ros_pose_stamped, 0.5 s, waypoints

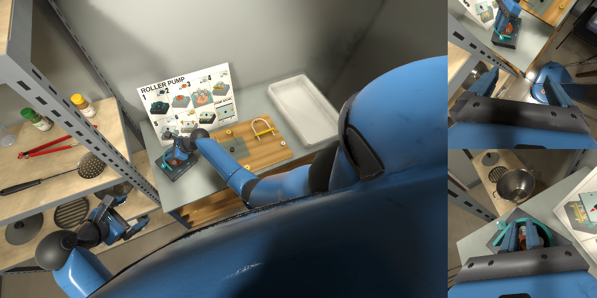R 562 -5 83, 34 63 -70, 88 -48 0, 18. L 336 155 255, 32 -48 -82, -92 -36 -15, 94. Camera 87 -31 912, 41 -22 -88, -48 -88 0
right_pose: {position: {x: 0.5619, y: -0.0053, z: 0.0834}, orientation: {x: -0.793, y: -0.471, z: -0.332, w: 0.198}}
right_gripper: {position: 0.0182}
left_pose: {position: {x: 0.3356, y: 0.1547, z: 0.2552}, orientation: {x: 0.774, y: -0.558, z: 0.282, w: 0.105}}
left_gripper: {position: 0.0940}

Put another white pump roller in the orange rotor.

right_pose: {position: {x: 0.5620, y: -0.0053, z: 0.0830}, orientation: {x: -0.793, y: -0.471, z: -0.332, w: 0.198}}
right_gripper: {position: 0.0332}
left_pose: {position: {x: 0.3355, y: 0.1547, z: 0.2553}, orientation: {x: 0.774, y: -0.558, z: 0.282, w: 0.105}}
